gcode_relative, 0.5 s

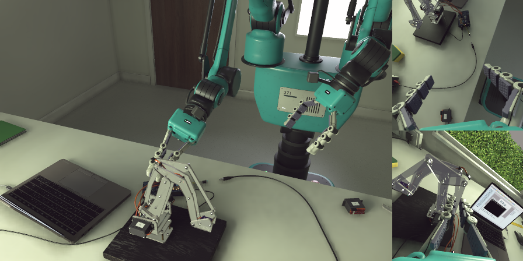R 785 -267 174, 90 -17 -40, -2 -93 36, 10. L 544 17 182, 31 -48 -82, -84 -54 0, 116. Camera 1301 32 635, -80 -31 -52, -36 93 0

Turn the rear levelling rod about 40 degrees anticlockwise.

T1 G91 G1 X-0.6 Y6.3 Z-1.7 A-4.8 B0.0 C0.1 S7.1
T2 G91 G1 X-0.1 Y0.4 Z0.0
